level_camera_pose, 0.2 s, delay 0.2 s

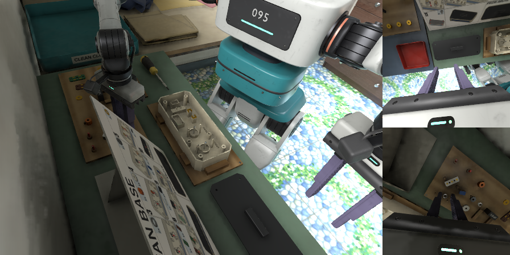R -143 556 499, 0 100 0, -80 0 60, 28. L 273 394 194, 0 100 0, -47 0 88, 50. Base. Camera 583, 7 74 67, 100 -9 0
R464639375500600500420500560028 L568599298500600500453500588050 B500500500

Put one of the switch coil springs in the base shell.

R465640375 L568598298
